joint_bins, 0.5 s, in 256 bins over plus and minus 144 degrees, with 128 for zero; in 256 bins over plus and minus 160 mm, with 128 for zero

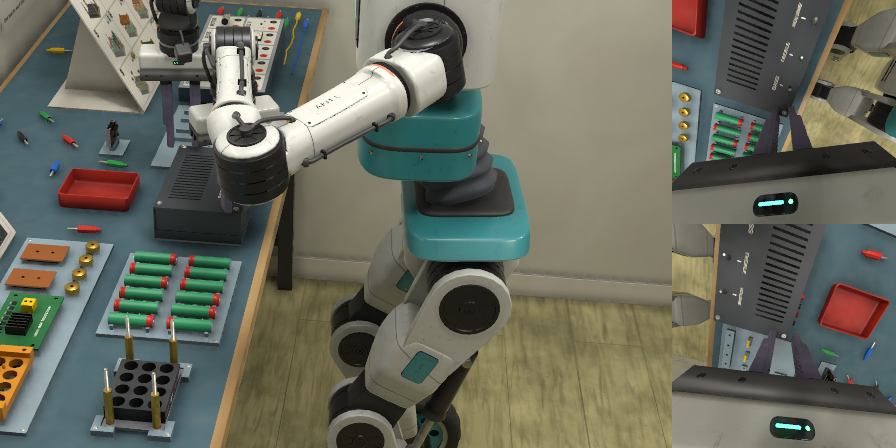R joints 82 21 -84 98 83 -94 162, 434 -50 83, 0 0 -100, 100 8 0, 30. L joints 76 45 -81 131 82 -95 -162, 325 151 82, 0 0 -100, -92 -40 0, 18. Torso joints 343. Base. Camera 178 1660 984, -1 -85 -53, -100 -1 4

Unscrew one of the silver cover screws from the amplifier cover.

128 128 128 128 127 128 128 35 127 128 128 128 127 128 128 36 128 128 128 128
